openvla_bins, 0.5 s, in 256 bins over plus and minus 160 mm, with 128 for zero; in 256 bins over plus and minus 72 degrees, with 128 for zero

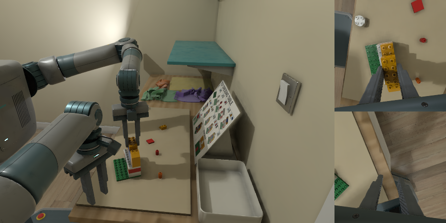R -204 243 607, -2 90 44, -55 36 -75, 36. L -140 125 828, -2 90 44, 95 -11 28, 31. Base. Camera 1384, 2 -90 -44

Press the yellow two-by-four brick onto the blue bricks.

128 128 128 128 128 128 71 128 128 129 128 128 128 41 128 128 128
